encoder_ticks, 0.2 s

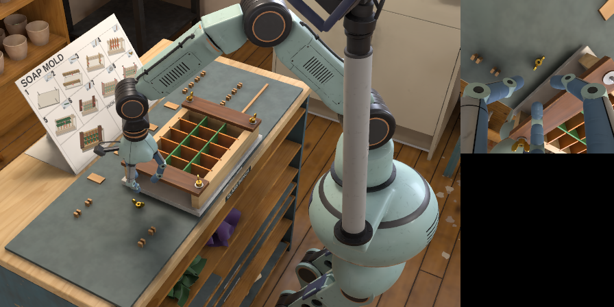R joints -36 31 91 -6 53 117, 427 315 108, 0 -1 -100, 21 -98 1, 43, tips 0 -30 146, 25 14 146, -25 14 146. Torso joints 280. Base. Camera -287 1176 1168, 35 -66 -66, -88 -48 1
1639,2400,3081,1981,2648,3384,43,0,-30,146,25,14,146,-25,14,146,280,0,0,2048

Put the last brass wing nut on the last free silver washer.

1642,2448,3070,1972,2599,3457,43,0,-29,146,25,14,147,-25,14,146,280,0,0,2048
